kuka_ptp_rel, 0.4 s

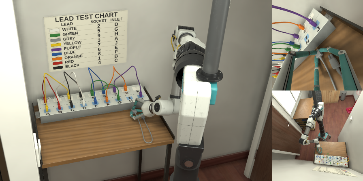R joints 27 81 -113 109 -29 -75 -20, 282 -590 839, 56 -60 -58, -39 42 -82, 16, tips 0 -9 195, 17 4 198, -16 4 198. Torso joints 519. Base. Camera 100 1110 2116, 8 -83 -56, -99 -12 3

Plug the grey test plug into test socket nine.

PTP_REL {A1 0.14, A2 1.95, A3 0.32, A4 3.07, A5 -0.36, A6 -0.78, A7 -0.62}
GRIP(1.3)
SET_middle({middle_x 1.0, middle_y 0.9, middle_z 0.0})
